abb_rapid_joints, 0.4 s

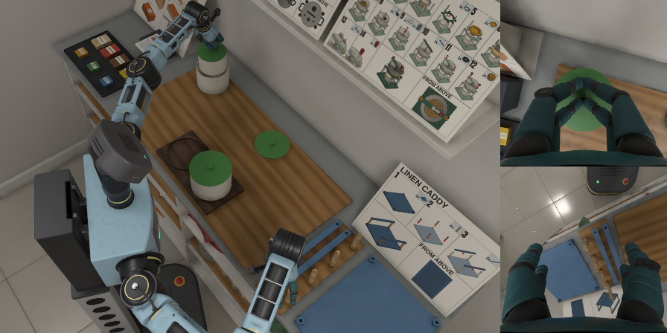R joints 103 62 -81 112 -76 106 143, 420 -248 275, 0 0 -100, 0 100 0, 112, tips 19 -66 131, 19 66 131, -19 66 131, -19 -66 131. L joints 80 76 -59 40 -108 78 -89, 450 761 217, 32 26 -91, 63 -78 0, 0, tips 19 4 129, 19 -6 130, -19 -8 131, -19 8 131. Torso joints 679. Base. Camera 189 -650 1492, 17 53 -83, 97 -25 4
T_ROB_R: MoveAbsJ [102.6,61.6,-81.0,112.1,-76.5,106.2,142.8], vmax, fine, tool0;
T_ROB_R: g_MoveTo 111.7;
T_ROB_R: Set_thumb [18.6,-65.9,131.1];
T_ROB_R: Set_index [18.6,65.7,131.2];
T_ROB_R: Set_middle [-18.6,65.7,131.2];
T_ROB_R: Set_ring [-18.6,-65.7,131.2];
T_ROB_L: MoveAbsJ [80.4,76.2,-59.2,40.3,-108.4,77.7,-89.4], vmax, fine, tool0;
T_ROB_L: g_MoveTo 0.0;
T_ROB_L: Set_thumb [18.6,3.7,129.3];
T_ROB_L: Set_index [18.6,-5.6,130.1];
T_ROB_L: Set_middle [-18.6,-8.1,131.1];
T_ROB_L: Set_ring [-18.6,7.9,131.2];
Set_torso [678.5];
Set_base [0.0,0.0,0.0];

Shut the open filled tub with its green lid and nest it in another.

T_ROB_R: MoveAbsJ [102.6,61.7,-81.0,112.1,-76.5,106.2,142.8], vmax, fine, tool0;
T_ROB_L: MoveAbsJ [69.1,78.2,-60.8,42.7,-100.2,68.6,-87.7], vmax, fine, tool0;
T_ROB_L: Set_thumb [18.6,-18.7,114.3];
T_ROB_L: Set_index [18.6,29.4,102.7];
T_ROB_L: Set_middle [-18.6,29.9,101.6];
T_ROB_L: Set_ring [-18.6,-30.0,101.8];
Set_base [-0.1,-0.1,0.0];
